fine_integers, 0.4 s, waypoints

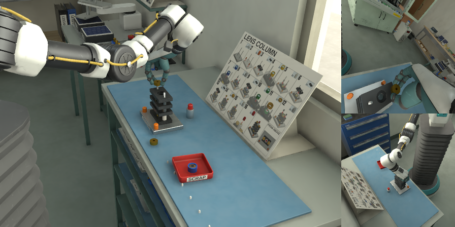R 588 -299 1023, 0 0 -100, 18 98 0, 19, tips 15 29 124, 25 63 126, 6 63 125, -10 42 56, -22 42 51. Base. Camera -526 -709 1593, 82 27 -51, 31 -95 1
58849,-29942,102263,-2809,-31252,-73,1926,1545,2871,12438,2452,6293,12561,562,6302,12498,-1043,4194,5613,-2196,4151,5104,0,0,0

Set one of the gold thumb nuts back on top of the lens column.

58893,-29901,101849,-2788,-31259,-53,541,1546,4072,12138,2252,5494,12362,662,5903,12398,-973,4117,5689,-2155,4150,5096,3,11,5
